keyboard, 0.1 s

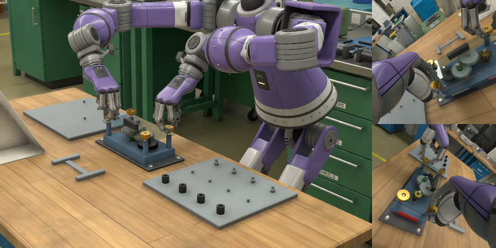R -209 570 1626, 0 100 0, 57 0 -82, 16, tips 16 30 124, 24 61 125, 4 62 125, -10 40 59. L -39 570 1538, 0 100 0, 72 0 70, 16, tips 15 -31 124, 24 -63 125, 6 -63 125, -10 -41 59. Base. Camera 662, 0 34 94, 100 -1 0

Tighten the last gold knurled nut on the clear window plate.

R> a1 e2 x15 ring 0 1 -2 L> a1 r1 e2 x15
